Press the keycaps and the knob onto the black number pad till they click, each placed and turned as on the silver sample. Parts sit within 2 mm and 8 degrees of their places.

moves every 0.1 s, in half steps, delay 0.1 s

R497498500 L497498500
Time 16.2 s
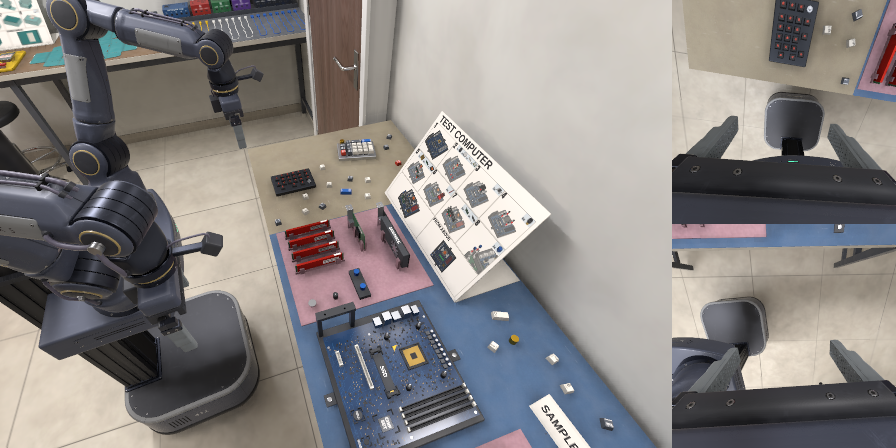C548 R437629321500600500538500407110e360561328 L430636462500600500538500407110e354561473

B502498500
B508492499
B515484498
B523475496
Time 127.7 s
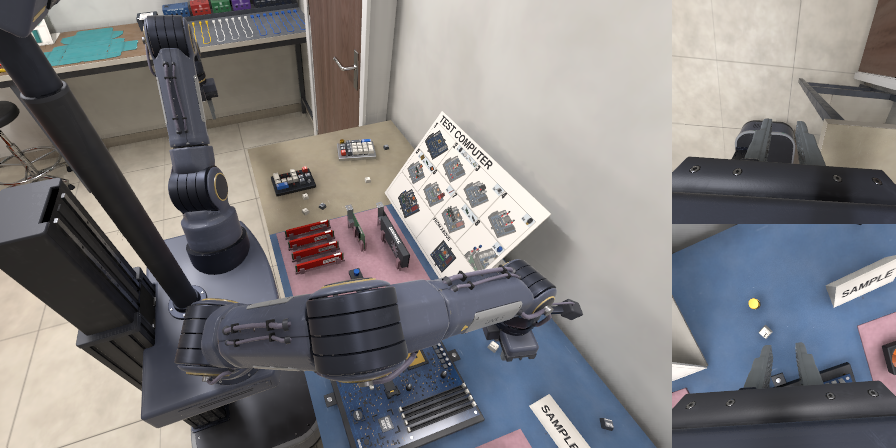C548 R588673320523597500500500400028e508587293 L386661528500600500595500531029e407571459

R600498435499518484500
R600500435498520483500
R601502436498520483500
R601510436498520483500
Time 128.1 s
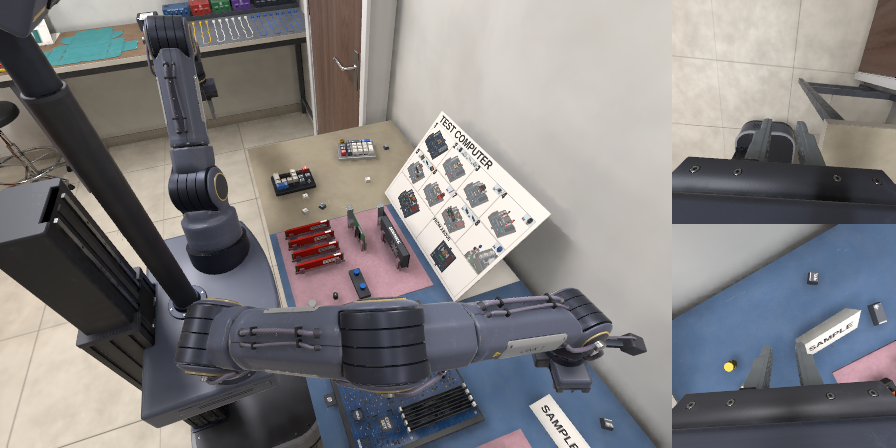C548 R609673306533594495486500401028e517598294 L386661528500600500595500531029e407571459

R597534438497518485500
R584558446495516486500
R556560462497512490500
R531550479
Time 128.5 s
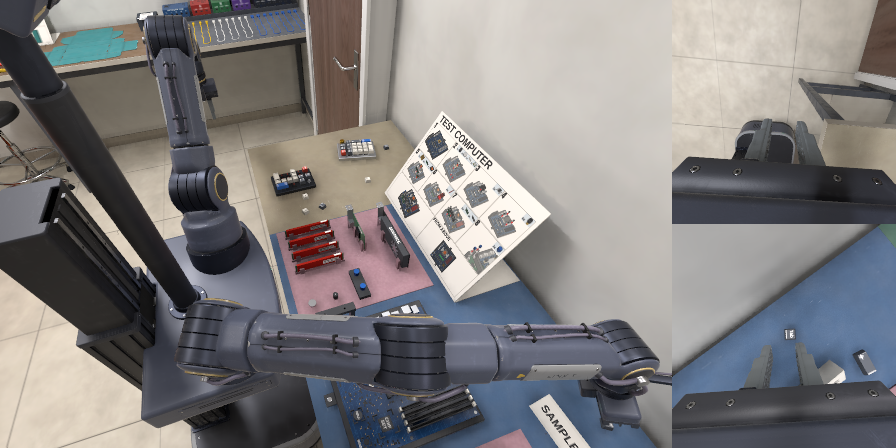C548 R628682294540591489474499403028e527619299 L386661528500600500595500531029e407571459

R512540491499502494500
R503538500
R500522500
hold
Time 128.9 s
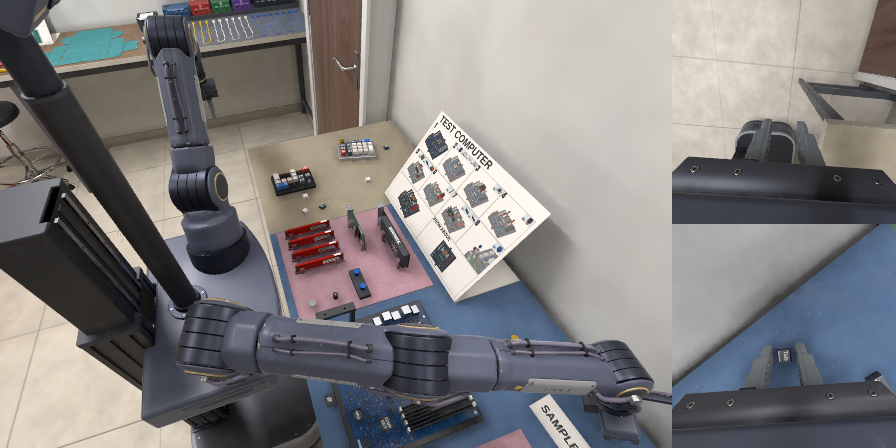C548 R630690293542590488472500404028e528624299 L385661528500600500595500531029e407571459

hold
R498502499502500501488
hold
hold
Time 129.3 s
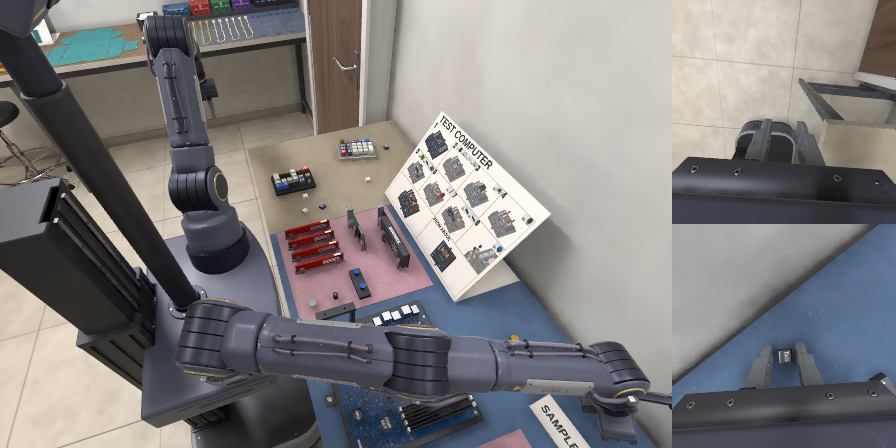C548 R630690293542590488473500404026e528625299 L385661528500600500595500531029e407571459

hold
R499500502
R499484502
R496462505500498500500
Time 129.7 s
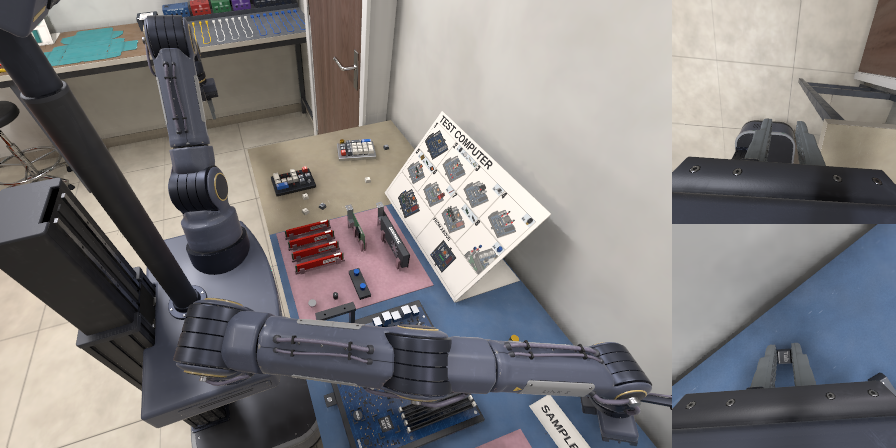C548 R630690293542590488472500404018e528624300 L386661528500600500595500531029e407571459

R488440513498488499500
R470432530500472500500
R448422556500448500500e455404450
R427414583500424500500
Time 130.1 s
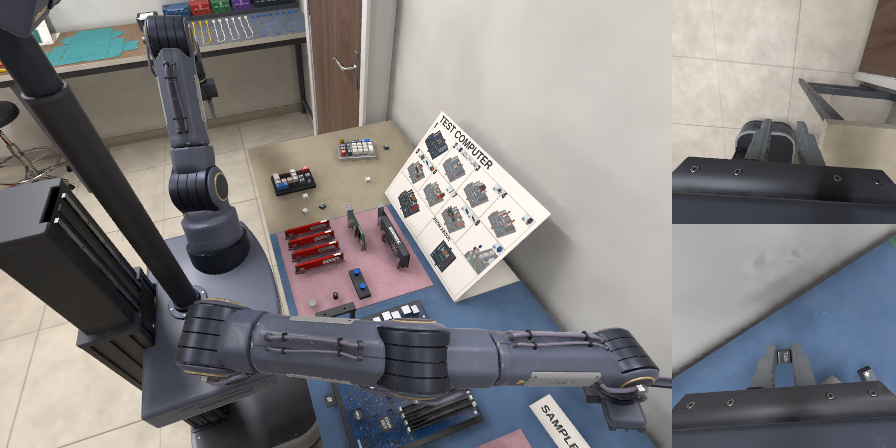C548 R625676299544590496493500400018e522609294 L386661528500600500595500531029e407571459

R416424597500412500500
R412444602502408501500
R412470602502406501500
R410488605502404501500
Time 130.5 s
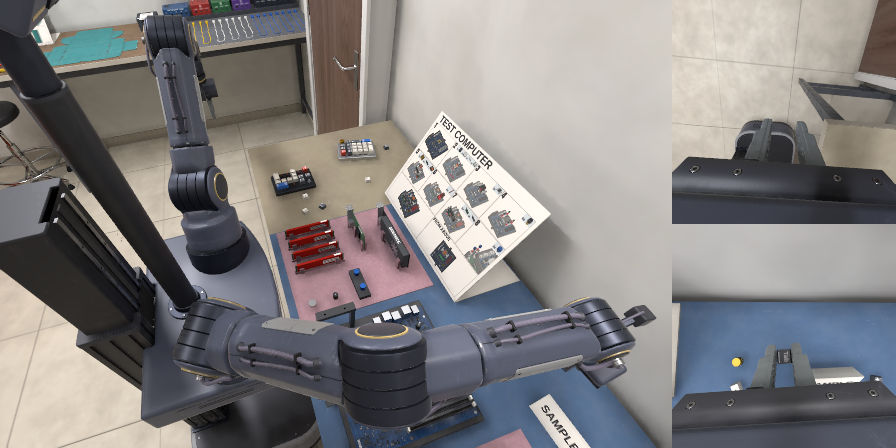C548 R610664318539590520547499412018e514597286 L385661528500600500595500531029e407571459

R410498605502404501500
R412500602502406501500
R411500603502406501500e519528502
R411500603500406503500e526532515
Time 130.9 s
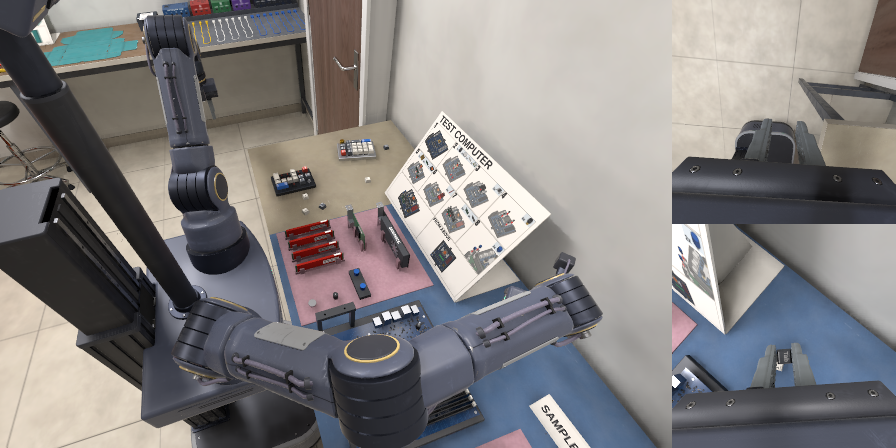C548 R591664340517590540592499462018e511597282 L385661528500600500595500531029e407571459

R411500603502410501500
R411498603502420501500
R411500601500444500500
R410498602500466500500
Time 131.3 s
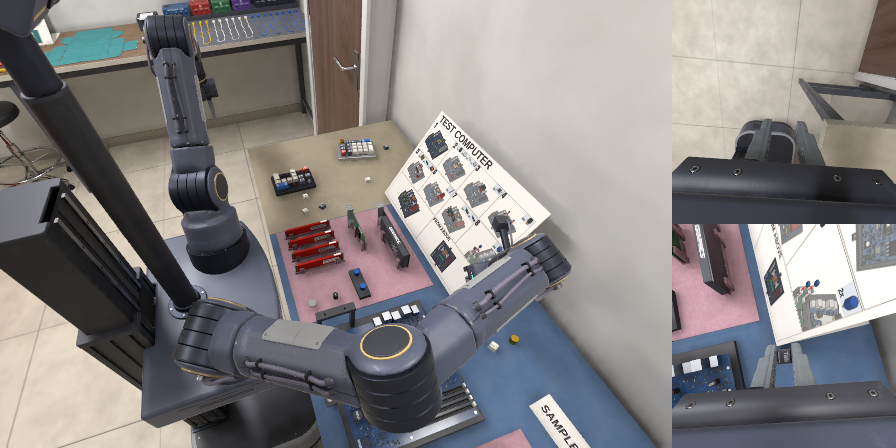C548 R573664361491590543598500522018e517602287 L386661528500600500595500531029e407571459

R410498602
R412498599e501482536
R412498599502500501500e503486540
R414498600
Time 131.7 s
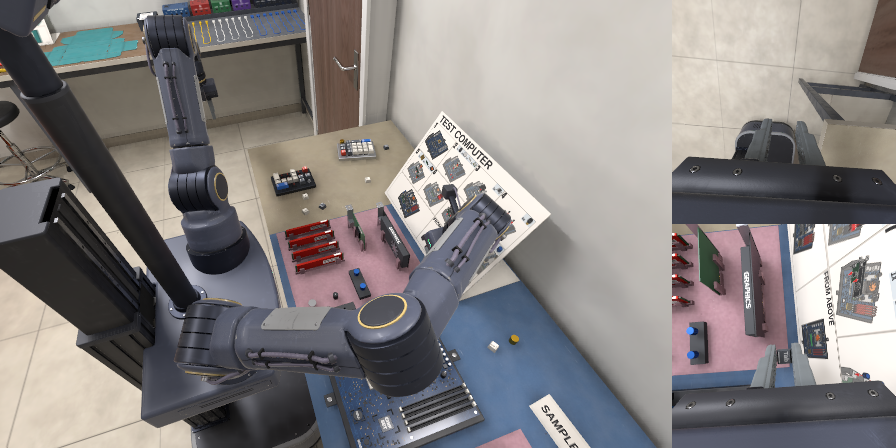C548 R552664386486590542595500531018e518597297 L385661528500600500595500531029e407571459

R412498602
R412498599
R411498601
R414498600
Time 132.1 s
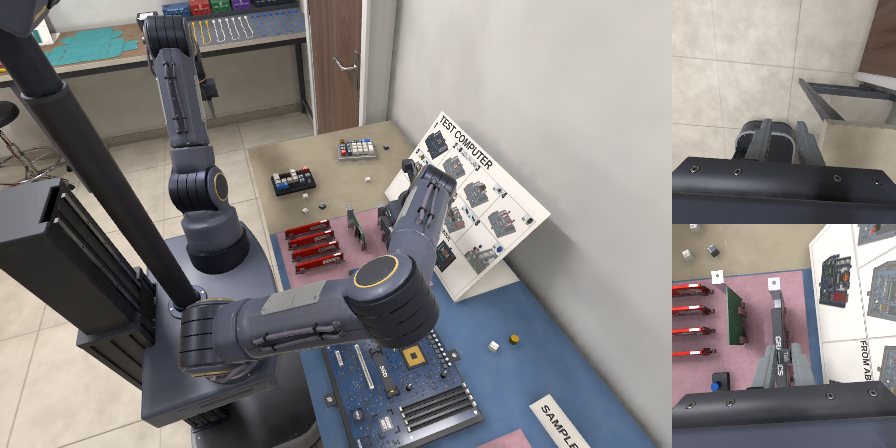C548 R534664408486590542595500531018e517593311 L385661528500600500595500531029e407571459

R415498599e495494582
R412498599e492498587
R412498599e487498590
R412498599
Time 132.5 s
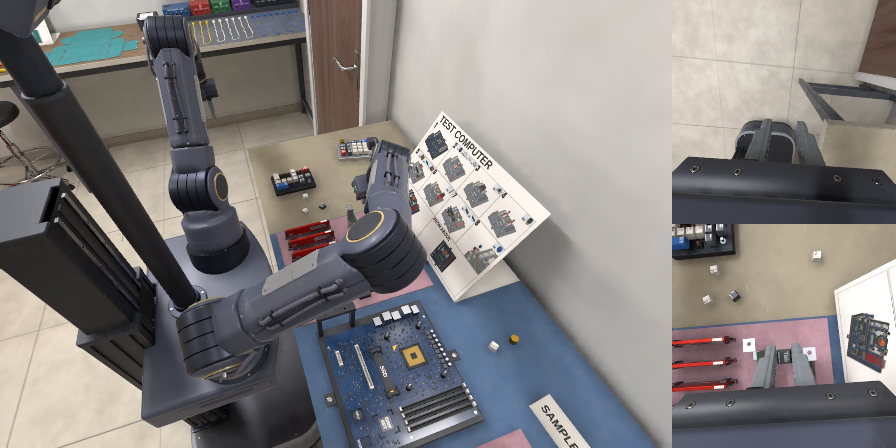C548 R516664429486590542595500531018e515592329 L385661528500600500595500531029e407571459

R414498600
R411498601
R412498599
R412500599
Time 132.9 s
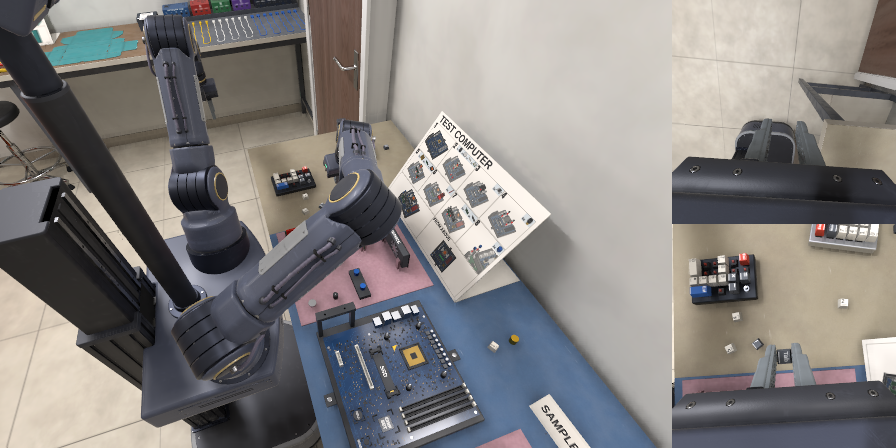C548 R497664451486590542595500531018e508593351 L385661528500600500595500531029e407571459

R415514599
R414530600e446544604
R419552594e446558600
R427564583
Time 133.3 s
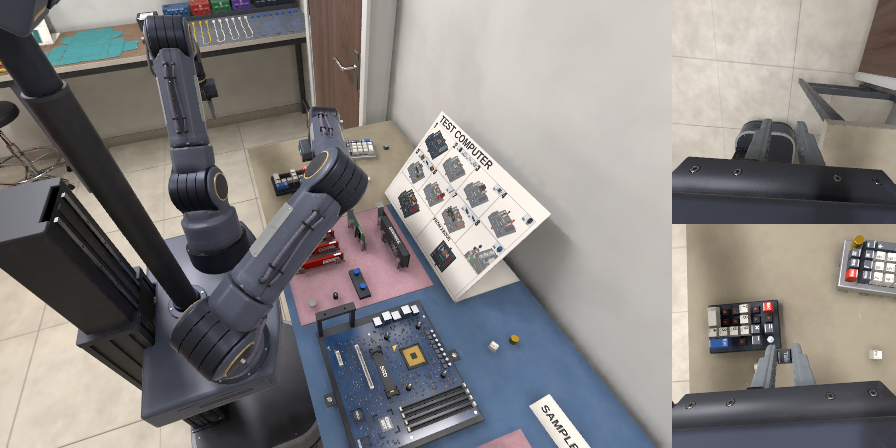C548 R480671473486590541595501531018e497601372 L385661528500600500595500531029e407571459

R449560557
R471548531
R490526510
R496508502
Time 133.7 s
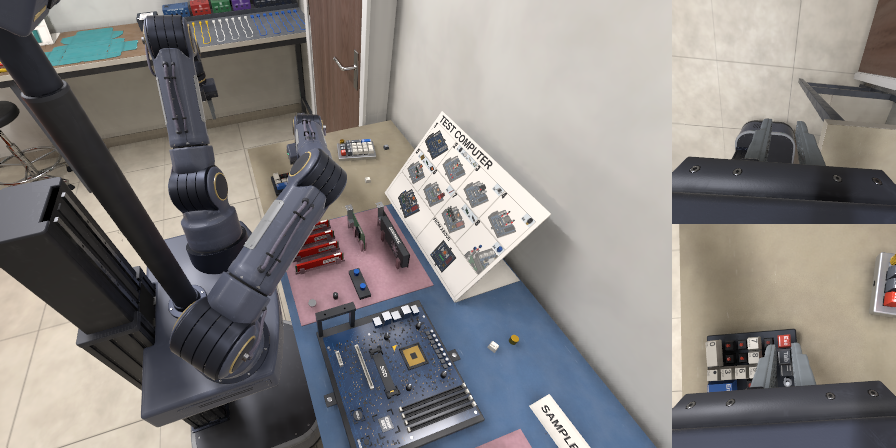C548 R472681481486590542595500531018e491609381 L385661528500600500595500531029e407571459

hold
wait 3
R501496496
hold
hold
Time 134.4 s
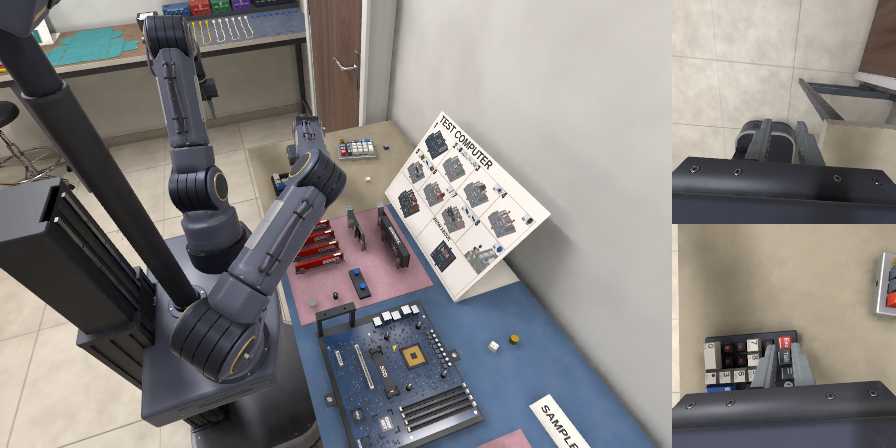C548 R472681481486590542595500531018e491609381 L385661528500600500595500531029e407571459

hold
R501506496
R501514496
R501514496
R500506497
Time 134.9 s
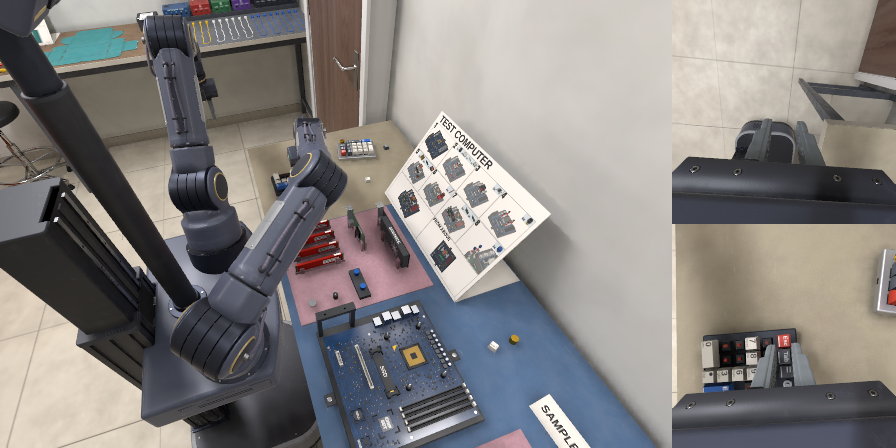C548 R473683481486590542595500531018e491610381 L385661528500600500595500531029e407571459

R500502497
hold
hold
hold
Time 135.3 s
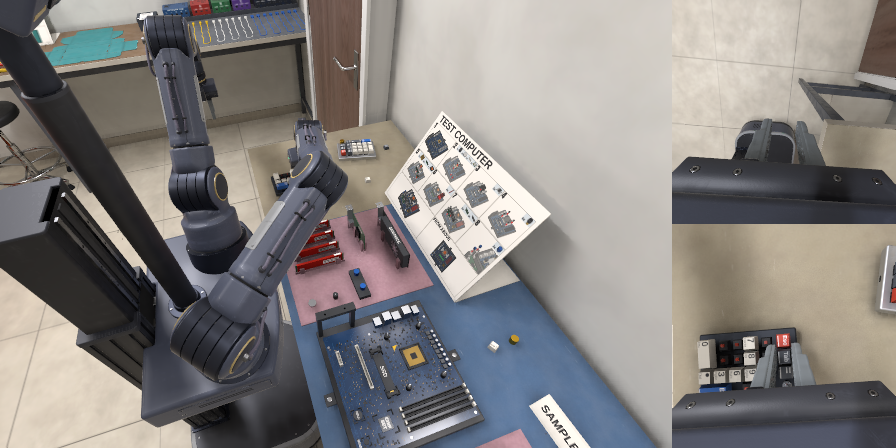C548 R473684481486590542595500531018e491610381 L385661528500600500595500531029e407571459

R498498496500500500510
hold
hold
hold
R498498499
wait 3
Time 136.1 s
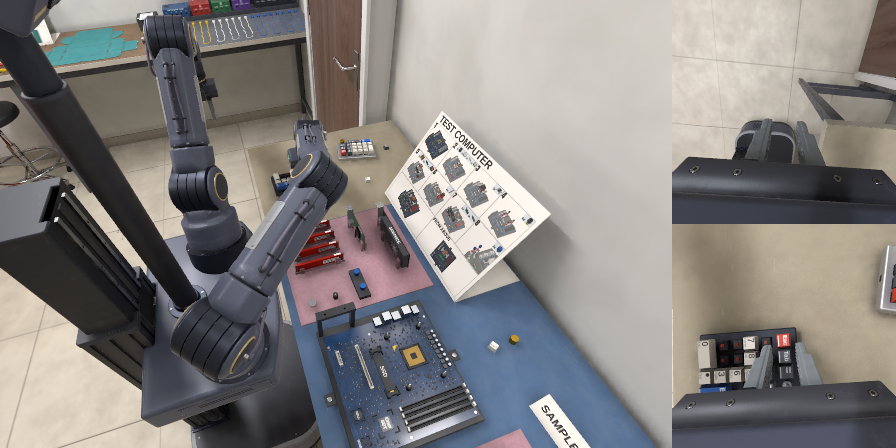C548 R473684481486590542595500531028e491610381 L385661528500600500595500531029e407571459

R501488498
R506478499
R516478505
R527488508
R521504506
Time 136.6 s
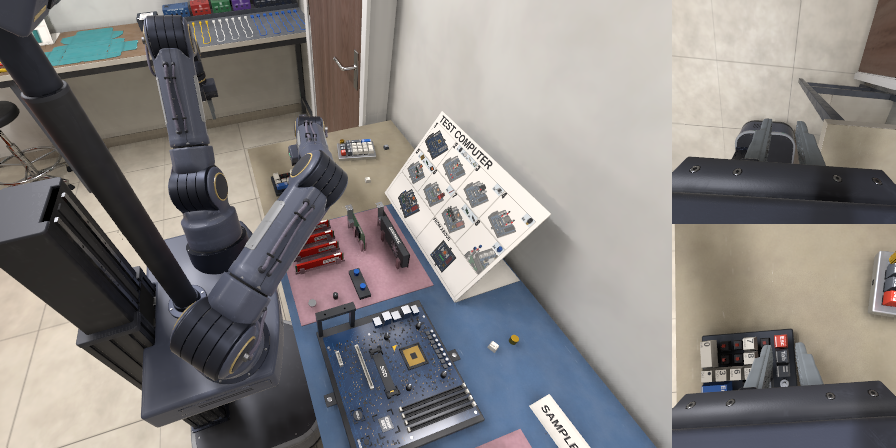C548 R474681482486590542595500531028e491609381 L385661528500600500595500531029e407571459

R507514500
hold
R500504497
hold
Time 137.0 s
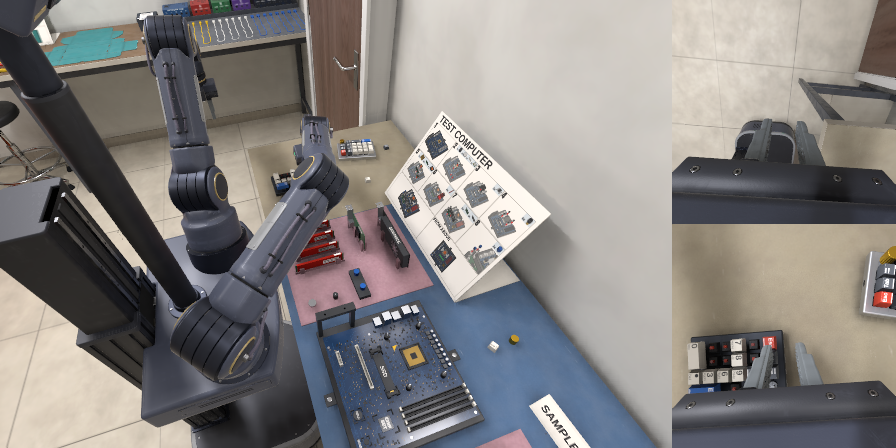C548 R477682483486590542595500531028e492611382 L385661528500600500595500531029e407571459

hold
R500490497498500499503
R501476496
R509454484
R524436465
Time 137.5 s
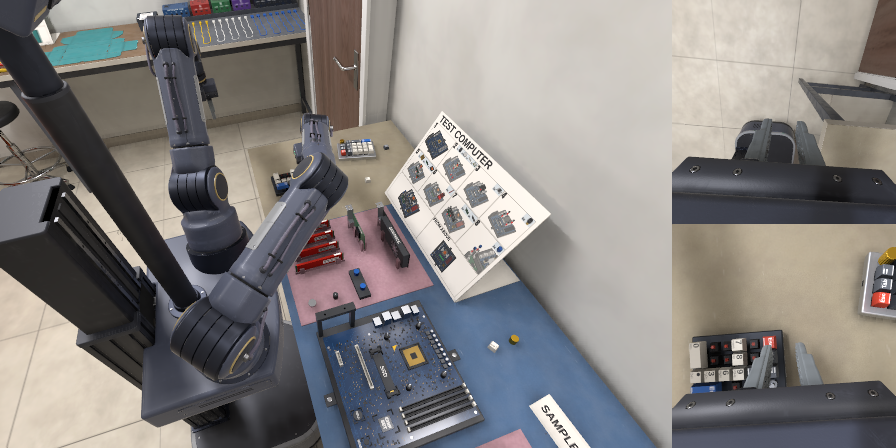C548 R477679482486590541595500531031e492609381 L385661528500600500595500531029e407571459

R552418434500500500496
R576408407
R588398391e561438390
R586400390500500500506
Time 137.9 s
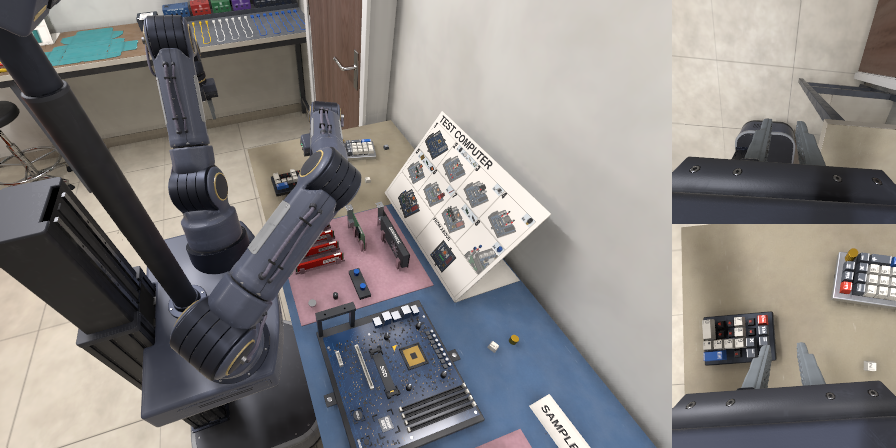C548 R490662468487590542595500531030e502596362 L386661528500600500595500531029e407571459

R585432391
R584468393
R586492394
R588498391
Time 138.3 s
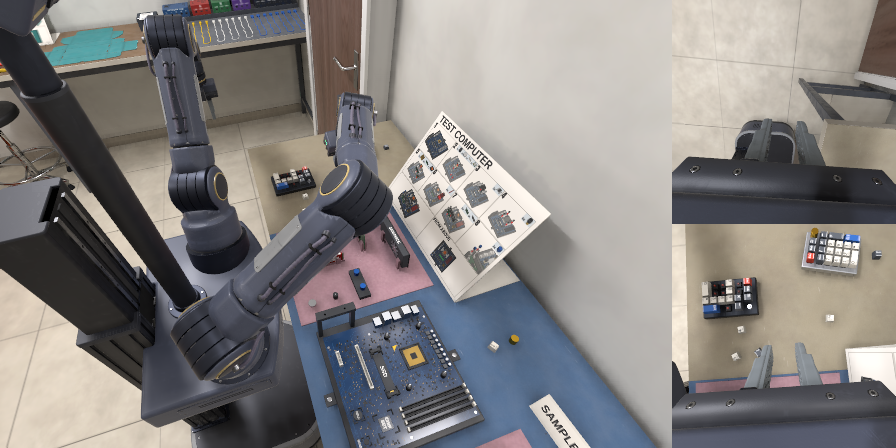C548 R508650446487590542595500531027e510589341 L385661528500600500595500531029e407571459

R588500391
R586500390e523506410
R584498393e520510415
R587498393
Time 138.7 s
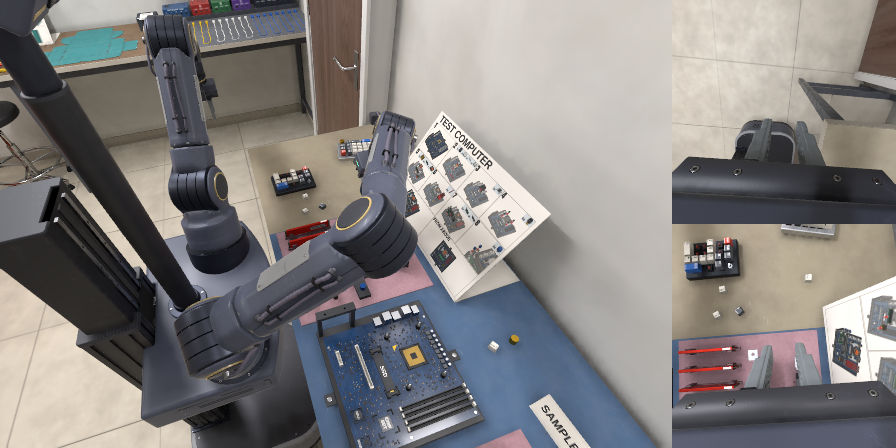C548 R524650426486590542595500531027e514589326 L385661528500600500595500531029e407571459

R587500393
R584500396
R587500393
R585498391
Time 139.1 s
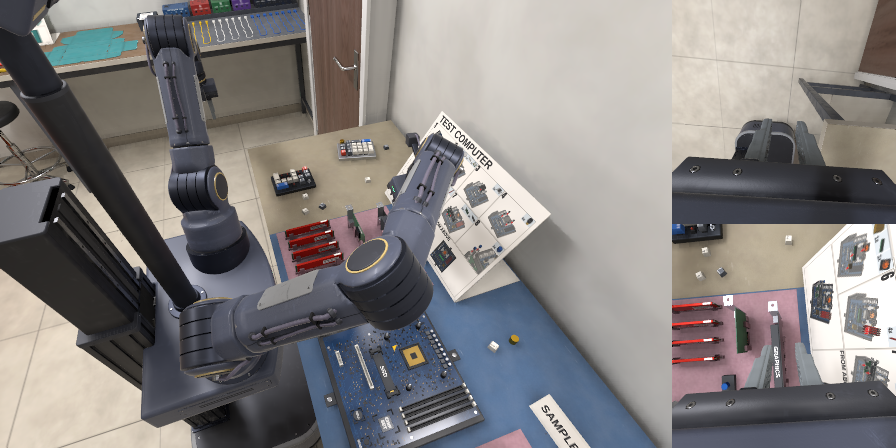C548 R544650401486590542595500531027e516592306 L385661528500600500595500531029e407571460

R585498391
R586500394e509528459
R583500397
R587506393
